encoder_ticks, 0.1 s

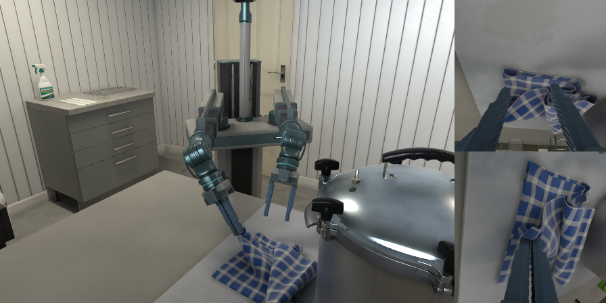R joints 13 123 134 30 -69 19, 799 -231 80, 45 38 -81, 47 67 58, 3. L joints -18 84 125 13 -57 -16, 743 -97 79, 47 -35 -81, 51 86 -7, 52. Torso joints 544. Camera 1536 -403 597, -92 18 -35, 20 98 -1
2199,123,134,2394,1262,2261,3,1848,84,125,2199,1405,1867,52,544

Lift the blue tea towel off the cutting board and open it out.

2221,132,143,2434,1217,2319,6,1822,91,132,2131,1407,1975,48,544
